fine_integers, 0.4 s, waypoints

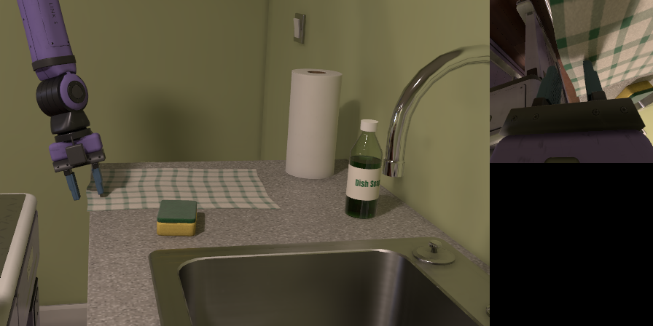R 425 -374 922, -19 -23 -95, 0 -97 24, 36. Camera -794 -397 1334, 93 -22 -28, -22 -98 5
42481,-37420,92199,28900,-386,-2768,3567

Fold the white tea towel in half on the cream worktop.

42562,-36640,91869,27054,-824,-3800,3513
